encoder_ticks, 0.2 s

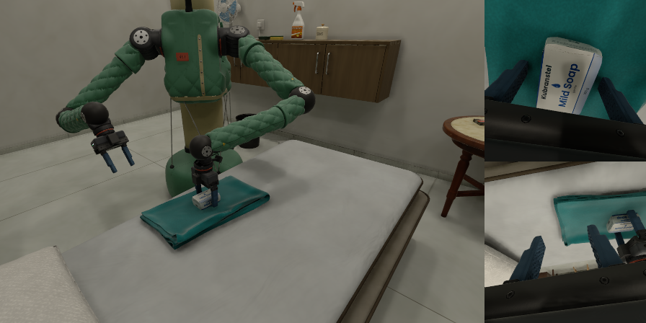R joints 32 45 -37 113 59 -74 -6, 754 -205 181, 35 42 -84, -77 64 0, 58. L joints 62 32 -84 92 65 -82 9, 773 90 42, 0 0 -100, 78 63 0, 95. Torso joints 375. Camera 1639 200 614, -90 3 -44, 4 100 -2
2413,2557,1623,3332,2721,1209,1983,58,2754,2416,1094,3096,2793,1118,2154,95,375

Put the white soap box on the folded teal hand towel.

2413,2557,1623,3332,2720,1210,1983,58,2765,2419,1103,3112,2802,1100,2159,95,376
